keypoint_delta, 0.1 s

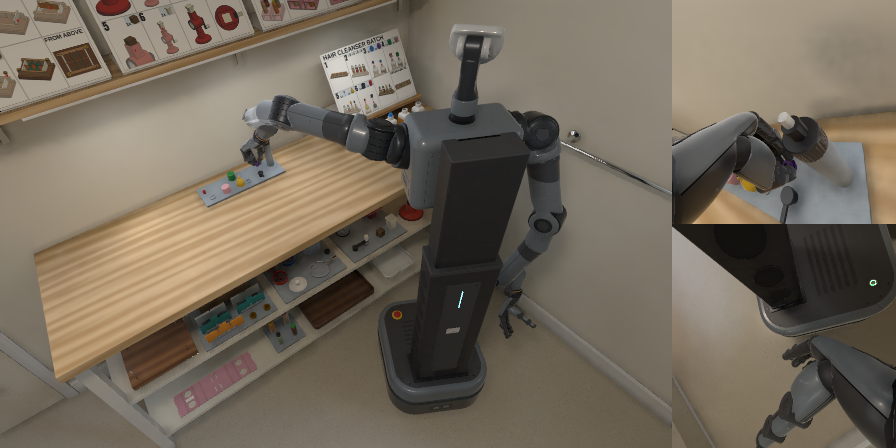R 604 1430 804, 46 46 -76, -54 82 17, 96, tips 17 -13 122, 29 106 123, 6 107 125, -18 107 121. L -412 973 1381, 0 100 0, 96 1 -28, 6, tips 17 -33 124, 24 -56 125, 6 -56 126, -13 -40 65. Base. Camera 1896, -5 70 71, 100 8 0

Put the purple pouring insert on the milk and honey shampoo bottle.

R500500500t500500500 L507475501493501501505501498t501489497i500505499m500508496r500500497 B500500500
